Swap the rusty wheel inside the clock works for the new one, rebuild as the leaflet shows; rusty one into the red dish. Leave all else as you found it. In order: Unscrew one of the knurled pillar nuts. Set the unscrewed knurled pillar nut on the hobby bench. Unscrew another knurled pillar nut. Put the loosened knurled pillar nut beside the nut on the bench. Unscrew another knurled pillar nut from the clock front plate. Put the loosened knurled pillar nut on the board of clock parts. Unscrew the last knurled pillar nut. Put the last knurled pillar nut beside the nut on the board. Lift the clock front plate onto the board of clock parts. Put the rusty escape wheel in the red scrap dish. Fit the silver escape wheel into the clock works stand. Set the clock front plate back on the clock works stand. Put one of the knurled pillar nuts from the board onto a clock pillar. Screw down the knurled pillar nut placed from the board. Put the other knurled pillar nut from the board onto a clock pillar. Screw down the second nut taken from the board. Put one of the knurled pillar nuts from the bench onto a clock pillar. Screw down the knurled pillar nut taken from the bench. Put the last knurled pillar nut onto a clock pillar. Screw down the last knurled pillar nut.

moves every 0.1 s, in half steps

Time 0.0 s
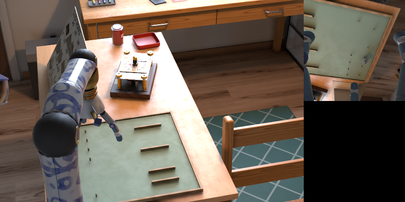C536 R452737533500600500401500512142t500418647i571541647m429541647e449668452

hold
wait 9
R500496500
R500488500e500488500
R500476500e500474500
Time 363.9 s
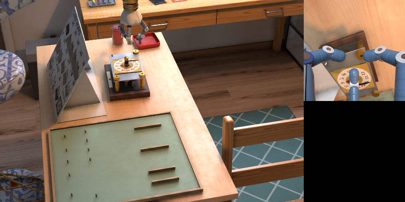C536 R473759714500600500580500440034t500475633i522512633m479512633e402677678

R442446569499446502500
R439450569499444502500
R433454569500444500500
R429458565502446501500
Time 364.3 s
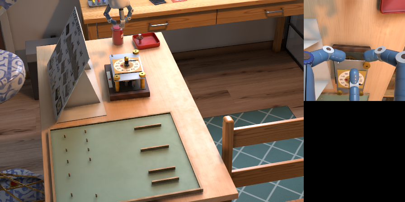C536 R460748729501600500597499477034t500475633i522512633m479512633e394669683

R423462563500444503500
R420466561499444502500
R415472554500446500500
R409478549502446501500
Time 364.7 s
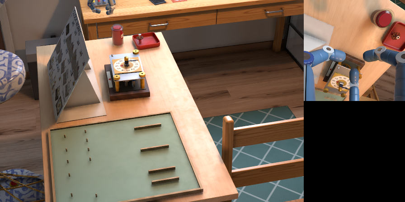C536 R442740742501600500598499519034t500475633i522512633m479512633e386660686

R407484542502446501500
R405492538499446502500
R405502532499446502500
R403516525499444502500
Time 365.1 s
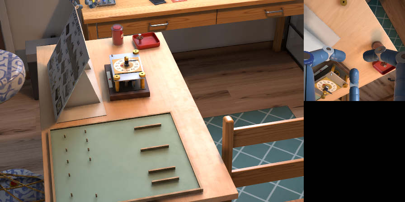C536 R422739750501600500582500557034t500475633i522512633m479512633e377652687

R408534516500444500500
R413550510502446501500
R425568505500446503500
R441582502499446502500
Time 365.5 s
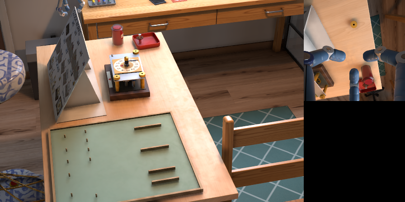C536 R403750753500600500551500586034t500475633i522512633m479512633e373650687

R460594500500446500500
R474602499502444501500
R488602498502444501500
R499598502500446500500
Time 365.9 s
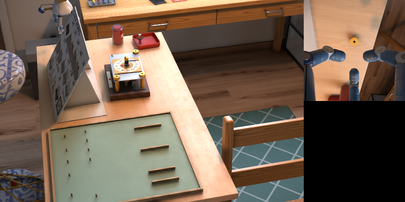C536 R397771753500600500512500599034t500475633i522512633m479512633e377658692

R502584501500452500500
R501562498502462501500
R500536497503476500500
R501514498501490498500
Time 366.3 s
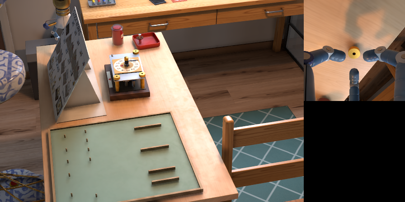C536 R397785753499600500483500599034t500475633i522512633m479512633e382667696

hold
hold
R500502500
R500520500
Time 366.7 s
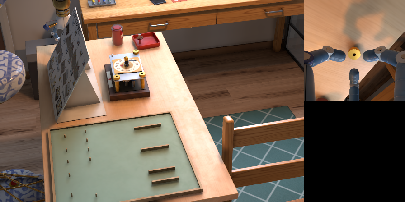C536 R397786753500600500482500598034t500475633i522512633m479512633e382667696

R500536500
R500536500
R498528499
R500514500
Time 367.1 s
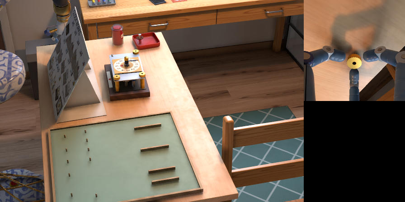C536 R397793753500600500482500598034t500475633i522512633m479512633e383672698

hold
hold
hold
Rt500506500i495497500m505498500
hold
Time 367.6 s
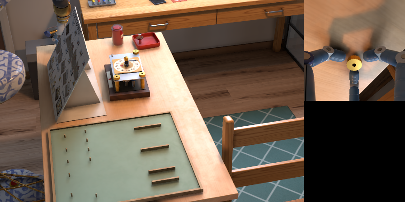C536 R397794753500600500482500598032t500476633i521512633m479512633e383672699

Rm505498500
Rt500504500i495497500m504497500
Rt500503500i495497500m504497500
Rt500499500i498499500m500499500
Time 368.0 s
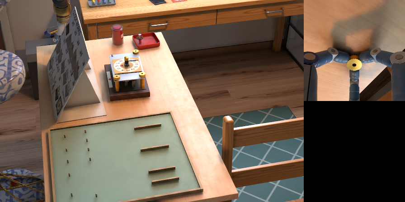C536 R397794753500600500482500598021t500481633i516509634m484509634e383672699

Rt500501498i497498497m504498497
Rt500504496i493497494m507496494
Rt500506495i491495493m510495493
Rt500506497i492496495
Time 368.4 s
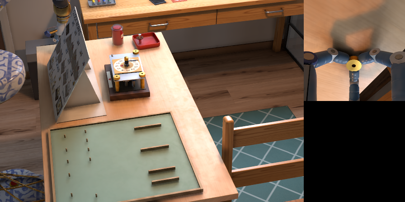C536 R397794753500600500482500598019t500482631i515508631m485508632e383672699

R500490500500498500500t500505498
R499472502500496500500m508496495
R516456503500486500500
R546446505500468500500
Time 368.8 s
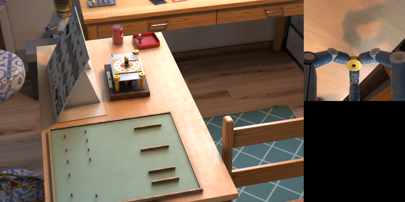C536 R400787754500600500474500597019t500482632i515508632m485509632e383669697

R574446505500456500500
R591452504500452500500
R597458501500452500500
R598462496500452500500
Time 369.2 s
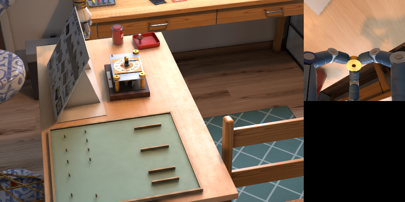C536 R419777755500600500441500581019t500482632i515508632m485509632e391672690

R598464486500452500500
R599466473500454500500
R594466457501454498500
R584468441501452498500
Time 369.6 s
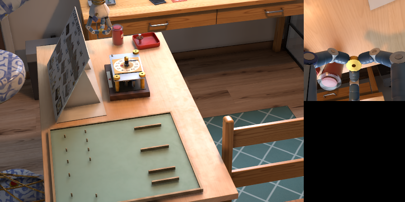C536 R440769747500600500417499556019t500482632i515508632m485509632e399677684

R572470425501452498500
R558478413500452500500
R543482403498452499500
R530488397498454499500e519470416
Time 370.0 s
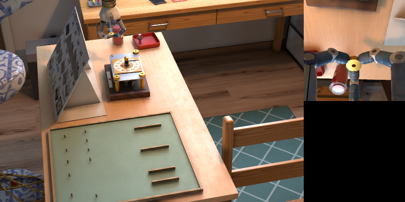C536 R452765728500600500403500523019t500482632i515508632m485509632e404674670

R518492392500452500500
R510498393500452500500
R503506410499454502500
R499512433499452502500
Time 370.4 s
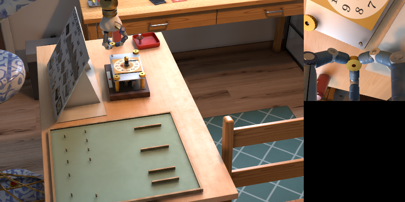C536 R453765707500600501401500487019t500482632i515508632m485509632e406667652

R498512459499462502500
R499506483
hold
Rt500505497i492497496m508495495
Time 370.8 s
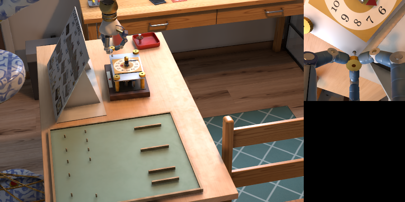C536 R453766704500600500403500475019t500482632i515508632m485509632e407667648

R498500499500500500500
hold
R500498500
R499500502
R499506502
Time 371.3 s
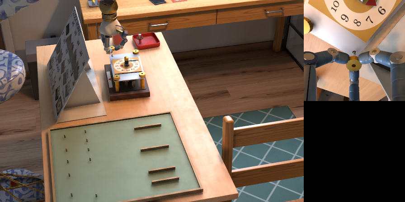C536 R453767704500600500403500475019t500482632i515508632m485508632e407667647

R498510499
R500510497
R500510497
R500508497
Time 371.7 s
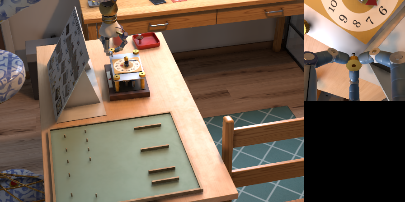C536 R453769703500600500403500475019t500482632i515508632m485508632e407668648

R500508500
R500508500
R500508500
R499508502
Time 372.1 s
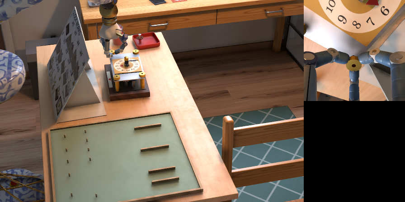C536 R453771703500600500403500475019t500482632i515508632m485508632e408669648

R499508502
R498510499
R498508499
hold
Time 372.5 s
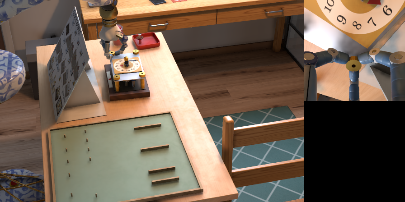C536 R453772703500600500403500475019t500482631i515507632m485508631e408670648

hold
R498502499500550500500t500506496i490497494m510494494
R500502500500600500500t500507496
R499502502500618500500m510493493
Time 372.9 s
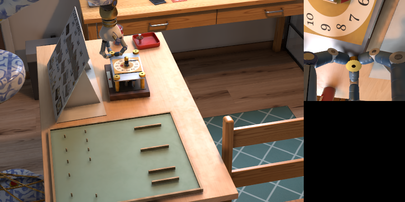C536 R453773703500600500402500521018t500482631i514508631m485508631e407668650

R500502500500620500500
R502502501500620500500t500506497
R502500501499620502500
R503500500500620500500
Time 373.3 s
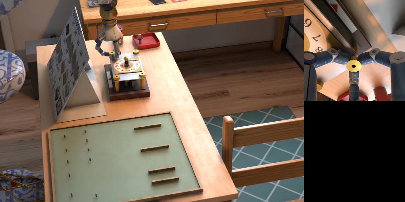C536 R453773704500600500446500584018t500482631i514508631m485508631e404665657

R504500501500620500500
R503500500500620500500
R503500500500620500500
R504500498500618500500
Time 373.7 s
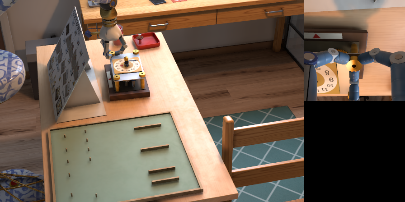C536 R453773704500600500543500591018t500482631i515508631m485508631e400662664

R503500497502620501500
R503500497500622500500
R503500497500622500500
R503500497500618500500
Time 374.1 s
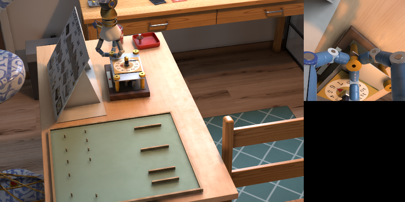C536 R453773703500600500597500522018t500482631i515508631m485508631e397661671

R502500494500620500500
R502500494500620500500
R500500494500620500500
R500500494500620500500
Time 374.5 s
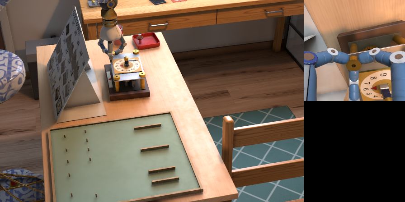C536 R453773703500600500578500438018t500482631i515507631m485508631e393661677

R500500494500620500500
R498500496500620500500
R498500496500620500500
R497500497500618500500
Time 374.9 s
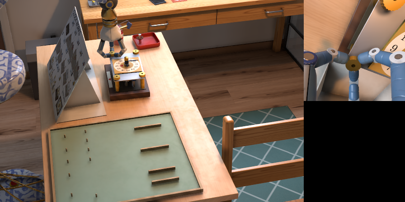C536 R453773703500600500500500400018t500482631i515507631m485508631e390663684

R497500497500618500500
R496500499500620500500
R497500500500610500500
R497500500499570502500
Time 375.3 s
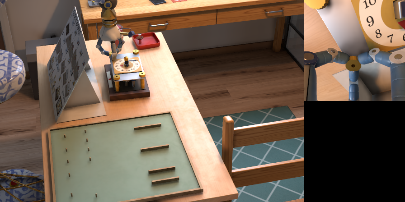C536 R453773703500600500426500432018t500482631i514507631m485508631e386665691

R497500500500526500500
R498500499500504500500
hold
hold
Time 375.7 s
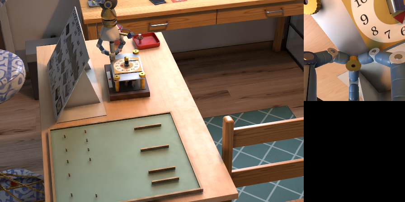C536 R453773703500600500423500436018t500482631i514507631m485508631e386666691

R498500499500496500500t500505497i492498496m508496496
R498500499500488500500t500502499i497499499m503498499
R498500499500448500500t500499500i501500500m499500500
R498500499500404500500t500499500i501501500m499501500
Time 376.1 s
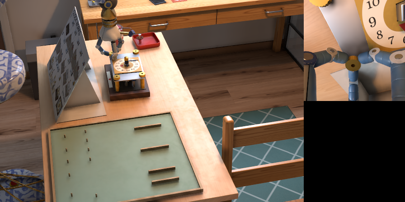C536 R453773703500600500443500418021t500480632i515507632m484507632e386665690

R497498500500384500500t500498500i502501500m499501500
R499498502500378500500t500498500i502502500m498502500
R500496500500378500500t500497499i503502499m497502499
R503496500500382500500i503502499
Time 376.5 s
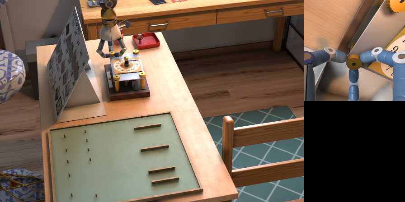C536 R453772703500600500529500404027t500477631i518510631m482509631e389662684

R501498498500382500500i503501499m498501500
R500498500502382501500i502501500
R500498500502380501500t500500501i501501501m499502501
R501498498500380500500m499502501
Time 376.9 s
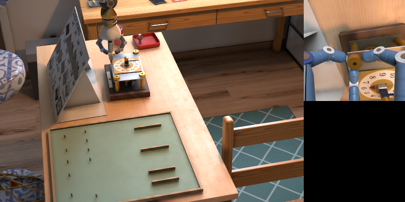C536 R453772703500600500593500463031t500476632i520511631m480511632e393661677

R500500500500382500500t500500501i501501501
R500500500500384500500m499501501
R500500500500380500500
R500498500502382501500i500501501
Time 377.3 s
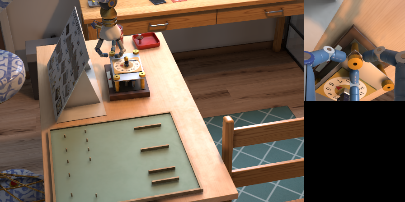C536 R453772703500600500587500549032t500476632i521512632m479512632e397661670

R500498500502382501500
R501498498500382500500
R500500500500382500500
R500500500500380500500e518510463
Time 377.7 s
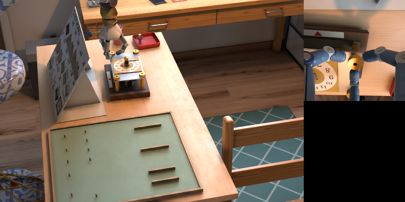C536 R453772703500600500516500599033t500476632i521512633m479512633e400662663

R500500500500382500500
R500500500500382500500
R499498502500382500500
R498498499500382500500
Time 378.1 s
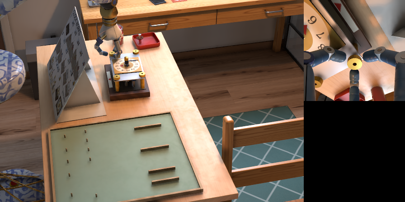C536 R453771703500600500433500574033t500476632i521512633m479512633e404664656

R498500499500380500500
R500502500500382500500
R502504501500382500500
R500502500500390500500
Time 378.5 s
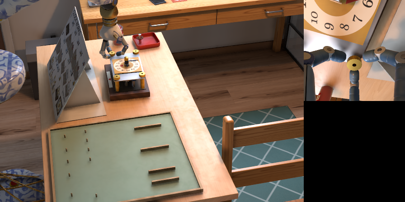C536 R453772703500600500400500495033t500476632i521512633m479512633e407668651

R500500500503430500500
hold
R500500500500496500500
hold
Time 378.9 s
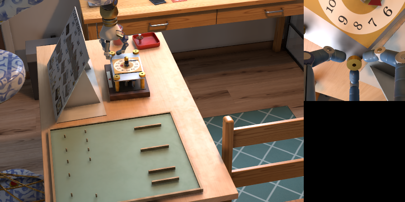C536 R453772703500600500403500474033t500476632i521512633m479512633e408670648

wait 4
R500502500
hold
hold
hold
Rt500505500i496497500m504498500
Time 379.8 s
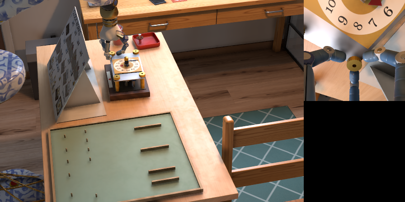C536 R453772703500600500403500474033t500476632i521512633m479512633e408670649

hold
Ri495497500m504497500
Rt500503500i495497500m504497500
Rt500503501i495497500m504497500
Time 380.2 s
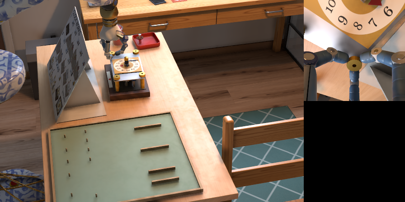C536 R453772703500600500403500474023t500481632i516509633m483510633e408670649

Ri499500500m500500499
Rt500500499i497499498m503499498
R500500500t500503497i493496495m508496495
Rt500506495i488493492m512493493
Rt500504497i491495494m509495494
R500498500500528500500m508495495
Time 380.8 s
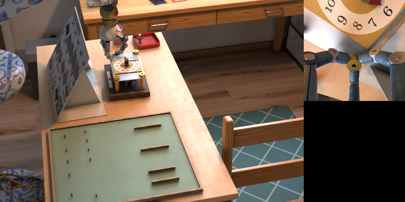C536 R453772703500600500403500474019t500483632i515507633m484509632e408670648

R500498500500576500500
R500498500500608500500t500504497i491496494m509495494
R500498500500618500500t500505497i490496494m510494494
R500500500500620500500t500506497i488496493m511493493
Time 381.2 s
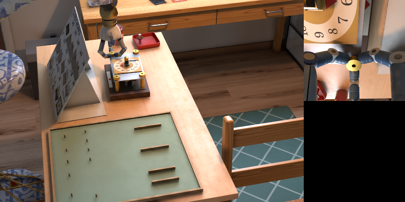C536 R453772703500600501410500543019t500483631i515507632m484509632e406666653

R501498498500620500500t500506496i488495492m512493492
R501498498500620500500
R503500500499620502500
R503500500499620502500
